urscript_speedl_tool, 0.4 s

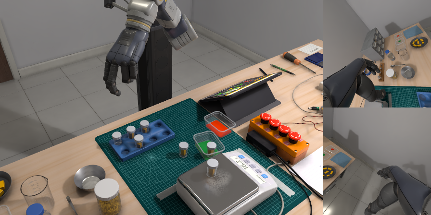R -607 283 867, 0 100 0, -83 0 -55, 96, tips 15 -12 123, 21 106 124, 4 106 125, -13 107 122, -28 104 102. L -104 415 644, -1 100 -2, 49 3 87, 50, tips 15 -14 124, 24 -78 126, 6 -80 125, -10 -40 66, -21 -39 60. Camera 1516, -1 61 79, 100 1 0

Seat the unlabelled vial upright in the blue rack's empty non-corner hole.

speedl(in_tool([-0.001, 0.001, 0.000, 0.00, 0.00, 0.00]), a=5) # right
rq_move(0) # right
set_thumb([0.000, 0.000, 0.000]) # right
set_index([0.000, 0.000, 0.000]) # right
set_middle([0.000, 0.000, 0.000]) # right
set_ring([0.000, 0.000, 0.000]) # right
set_little([0.000, 0.000, 0.000]) # right
speedl(in_tool([-0.129, 0.082, 0.142, 0.03, -0.02, -0.61]), a=5) # left
rq_move(137) # left
set_thumb([-0.003, -0.004, 0.000]) # left
set_index([0.000, 0.002, 0.000]) # left
set_middle([0.002, 0.000, 0.000]) # left
set_ring([0.000, 0.003, 0.000]) # left
set_little([0.003, -0.001, 0.001]) # left
